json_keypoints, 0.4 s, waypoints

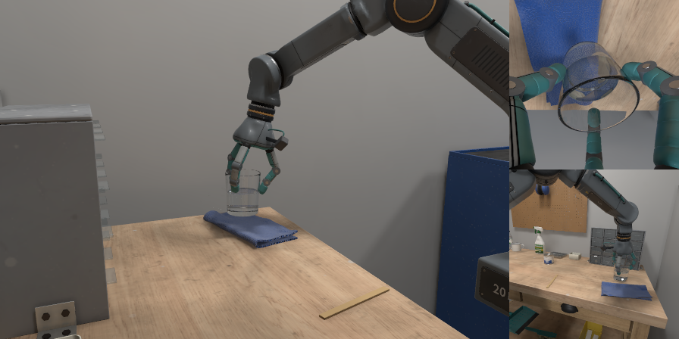R 494 -464 118, 24 -5 -97, 94 -23 25, 70, tips 0 -42 146, 38 21 146, -38 22 146. Camera 805 414 339, -35 -91 -20, -93 36 -1
{"arm": {"points": [464.6, -457.6, 234.4, 451.1, -453.3, 107.0, 536.2, -474.2, 129.3], "thumb": [0.0, -42.3, 146.1], "index": [37.8, 21.0, 146.1], "middle": [-38.3, 21.9, 146.4]}}

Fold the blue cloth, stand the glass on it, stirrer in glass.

{"arm": {"points": [436.3, -488.0, 199.6, 429.4, -485.7, 74.0, 500.6, -503.2, 92.5], "thumb": [0.0, -21.2, 140.4], "index": [8.7, 5.5, 136.0], "middle": [-8.4, 5.3, 135.9]}}
